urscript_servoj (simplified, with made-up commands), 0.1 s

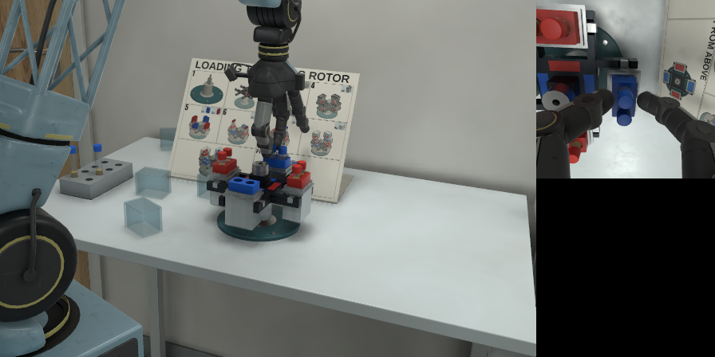R joints 5 18 18 104 -6 56 -4, 672 101 147, 5 1 -100, 95 32 5, 24, tips 0 -25 175, 30 124 157, 0 23 178, -30 114 166. Torso joints 321. Base. Camera -213 -663 514, 70 61 -36, 67 -74 3
servoj([0.0946, 0.3137, 0.3111, 1.8136, -0.1081, 0.9801, -0.0657])
rq_move(214)
set_thumb([0.000, -0.025, 0.175])
set_index([0.030, 0.124, 0.157])
set_middle([0.000, 0.023, 0.178])
set_ring([-0.030, 0.114, 0.166])
set_torso([0.321])
set_base([0.000, 0.000, 0.0000])

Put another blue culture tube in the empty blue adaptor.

servoj([0.0963, 0.3011, 0.3124, 1.7981, -0.1024, 1.0068, -0.0706])
set_thumb([0.000, -0.024, 0.175])
set_ring([-0.030, 0.119, 0.161])
